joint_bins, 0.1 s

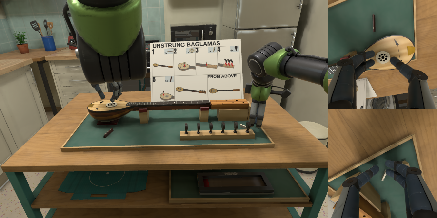R joints -18 6 82 -26 -61 -133, 531 -110 922, -5 2 -100, -93 37 6, 13, tips 0 -16 145, 12 14 146, -12 14 146. L joints 14 20 77 -33 -74 -122, 598 410 1005, 0 0 -100, 35 94 0, 34, tips 0 26 145, 12 -25 146, -12 -25 147. Torso joints 829. Base. Camera -102 162 1289, 90 6 -44, 4 -100 -5

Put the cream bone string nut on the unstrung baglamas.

127 130 127 126 123 135 27 128 128 128 128 128 128 128 128 128 128 128 128 128 128 128 68 128 128 128 128 128 128 128 128 128 128 128 128 128
